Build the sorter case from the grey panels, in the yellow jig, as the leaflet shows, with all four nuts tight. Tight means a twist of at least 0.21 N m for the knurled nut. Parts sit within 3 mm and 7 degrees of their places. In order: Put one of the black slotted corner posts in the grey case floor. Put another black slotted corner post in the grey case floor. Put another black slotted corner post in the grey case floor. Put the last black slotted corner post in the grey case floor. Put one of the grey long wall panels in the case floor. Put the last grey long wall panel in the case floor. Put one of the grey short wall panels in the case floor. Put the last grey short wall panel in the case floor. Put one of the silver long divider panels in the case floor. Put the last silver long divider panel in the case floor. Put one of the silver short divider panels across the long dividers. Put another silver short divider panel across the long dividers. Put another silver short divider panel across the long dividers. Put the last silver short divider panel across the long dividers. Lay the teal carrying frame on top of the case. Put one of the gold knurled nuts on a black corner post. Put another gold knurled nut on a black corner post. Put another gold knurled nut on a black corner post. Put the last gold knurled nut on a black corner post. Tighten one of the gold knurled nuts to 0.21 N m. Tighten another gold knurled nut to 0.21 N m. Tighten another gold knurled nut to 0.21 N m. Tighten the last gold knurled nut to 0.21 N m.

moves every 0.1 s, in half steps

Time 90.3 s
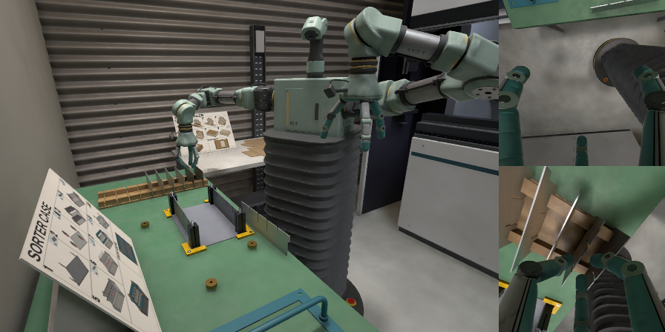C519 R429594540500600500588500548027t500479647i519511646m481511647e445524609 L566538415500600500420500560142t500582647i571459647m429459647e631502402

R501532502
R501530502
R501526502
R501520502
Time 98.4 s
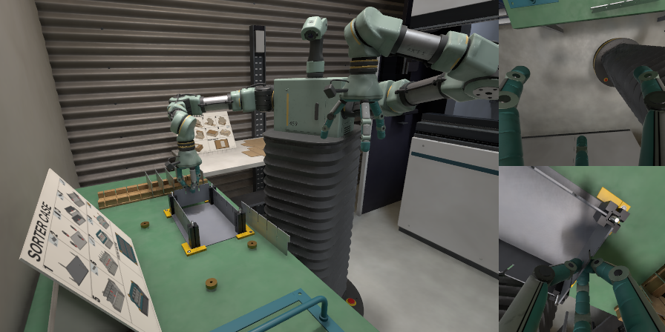C519 R446599481503600497452504588000t500492647i506505646m495505646e426530551 L566538415500600500420500560142t500582647i571459647m429459647e631502402

R502526503
R501518502
R501510502
hold
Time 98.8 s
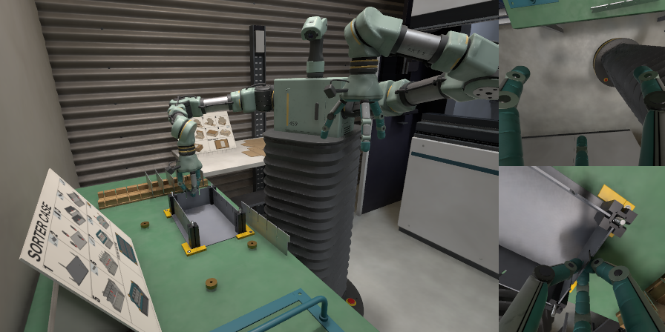C519 R446602481503600497452504588000t500492647i505505646m495505646e426532551 L566538415500600500420500560142t500582647i571459647m429459647e631502402

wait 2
Rt500510495i490494494m510493494
Rt500501500i499500500m501500500
Rt500498500i501501500m499501500
Rt500497500i502501500m498501500
Rt500497499i503501499m497501499
Rt500492499i506503499m493503499
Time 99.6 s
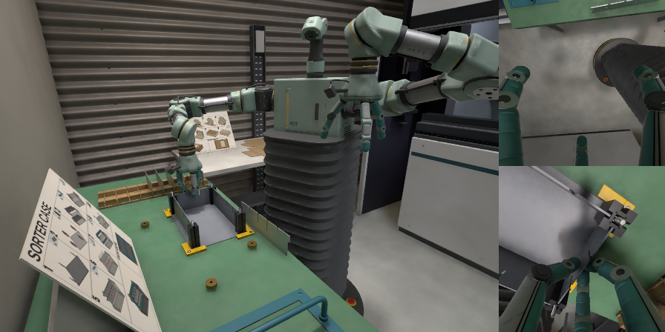C519 R445603481503600497452504588005t500489647i508507647m493507646e426532551 L566538415500600500420500560142t500582647i571459647m429459647e631502402

Rt500485499i514507500m486507500
Rt500486500i514507501m486507501
hold
Ri505502500
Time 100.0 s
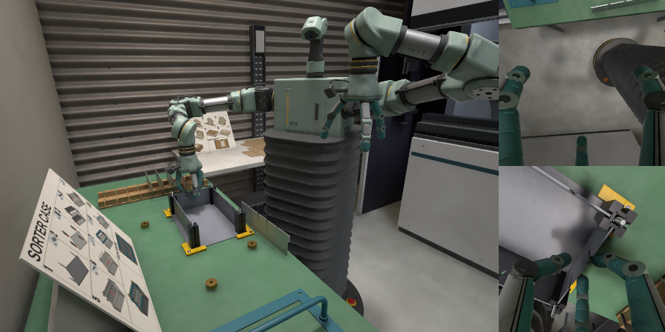C519 R446603481503600497452504588035t500474647i521513647m479513647e426532551 L566538415500600500420500560142t500582647i571459647m429459647e631502402

Rm498500500
hold
R501490502
R501478502
R500460504500504500500
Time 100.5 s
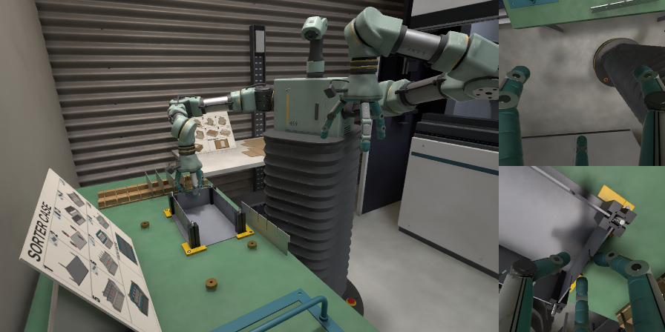C519 R445602481503600497452504588037t500473647i523514647m477513647e426532551 L566538415500600500420500560142t500582647i571459647m429459647e631502402

R500440512500510500500
R499436526500520500500
R497444546500532500500
R497460562500542500500
